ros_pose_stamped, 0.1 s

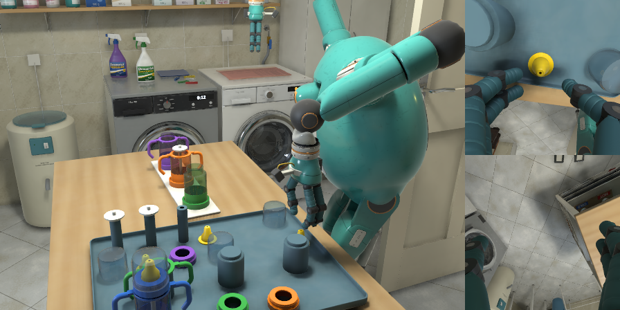R 336 -284 338, 0 0 -100, 0 100 0, 126, tips 0 -75 146, 12 74 147, -12 74 147. L 207 557 78, -1 0 -100, 50 -87 -1, 46, tips 0 32 145, 12 -31 147, -12 -31 147. Base. Camera 300 1451 580, 7 -93 -37, -100 -7 0
right_pose: {position: {x: 0.3358, y: -0.2838, z: 0.3379}, orientation: {x: 0.000, y: 1.000, z: 0.000, w: 0.002}}
right_gripper: {position: 0.1261}
right_thumb: {thumb_x: 0.0000, thumb_y: -0.0749, thumb_z: 0.1456}
right_index: {index_x: 0.0115, index_y: 0.0736, index_z: 0.1467}
right_middle: {middle_x: -0.0115, middle_y: 0.0736, middle_z: 0.1467}
left_pose: {position: {x: 0.2067, y: 0.5565, z: 0.0777}, orientation: {x: -0.966, y: -0.258, z: 0.003, w: 0.002}}
left_gripper: {position: 0.0456}
left_thumb: {thumb_x: 0.0000, thumb_y: 0.0319, thumb_z: 0.1455}
left_index: {index_x: 0.0115, index_y: -0.0309, index_z: 0.1466}
left_middle: {middle_x: -0.0115, middle_y: -0.0306, middle_z: 0.1465}
base: {forward: 0.0000, left: 0.0000, turn_left: 0.000}

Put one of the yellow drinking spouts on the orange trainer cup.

right_pose: {position: {x: 0.3359, y: -0.2837, z: 0.3378}, orientation: {x: 0.000, y: 1.000, z: 0.000, w: 0.002}}
left_pose: {position: {x: 0.2084, y: 0.5570, z: 0.0602}, orientation: {x: -0.966, y: -0.258, z: 0.003, w: 0.002}}
left_gripper: {position: 0.0272}
left_thumb: {thumb_x: 0.0000, thumb_y: 0.0245, thumb_z: 0.1455}
left_index: {index_x: 0.0115, index_y: -0.0234, index_z: 0.1466}
left_middle: {middle_x: -0.0115, middle_y: -0.0232, middle_z: 0.1465}
base: {forward: -0.0001, left: 0.0002, turn_left: 0.000}
